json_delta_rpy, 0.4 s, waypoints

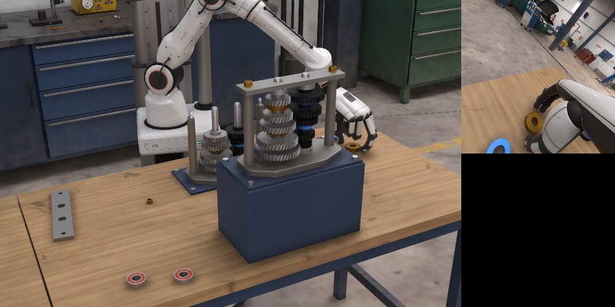R 368 607 827, -1 0 -100, 74 67 0, 69, tips 22 21 177, 34 111 178, 9 112 178, -14 57 94, -31 56 85. Base. Camera 2159 -73 1676, -90 13 -43, 16 99 -2

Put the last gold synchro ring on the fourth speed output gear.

{"arm": {"position": {"x": 0.5, "y": 0.3, "z": -7.7}, "rotation": {"roll": 0.0, "pitch": -0.1, "yaw": 0.0}, "thumb": {"thumb_x": 0.1, "thumb_y": -0.2, "thumb_z": 0.0}, "index": {"index_x": -1.0, "index_y": 0.9, "index_z": 0.0}, "middle": {"middle_x": 0.0, "middle_y": -0.3, "middle_z": 0.0}, "ring": {"ring_x": -0.5, "ring_y": -0.1, "ring_z": 0.2}, "little": {"little_x": 0.2, "little_y": 0.1, "little_z": 0.0}}, "base": {"forward": 0.1, "left": 0.0, "turn_left": 0.0}}
